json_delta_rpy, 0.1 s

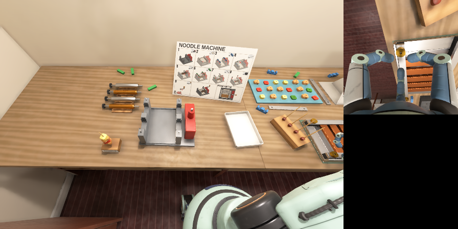R 235 -530 92, 0 0 -100, 80 -60 0, 33, tips 0 -24 133, 21 12 132, -21 13 132. Base. Head 0 57. Camera 37 210 696, 54 0 -84, 0 -100 0

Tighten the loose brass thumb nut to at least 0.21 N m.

{}
